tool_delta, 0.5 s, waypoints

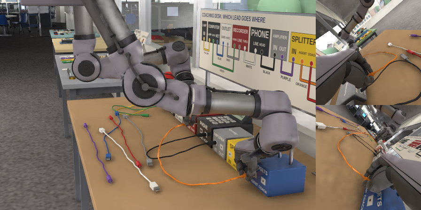R 238 450 968, 9 96 27, -35 -23 91, 7, tips 16 37 124, 22 59 125, 5 59 125, -12 41 57, -27 39 52. L 97 382 1223, 6 98 -21, -23 22 95, 6, tips 15 -36 124, 21 -58 125, 5 -57 125, -12 -43 56, -28 -40 51. Base. Camera 1291, 0 26 97, 100 0 0

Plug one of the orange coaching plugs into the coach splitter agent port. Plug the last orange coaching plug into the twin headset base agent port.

R484497498500500496493t503529485i499483493m500484492r500500500l500501499 L497500498500500499494t503479491i499512495m500510495r500500500l500501500 B500500500
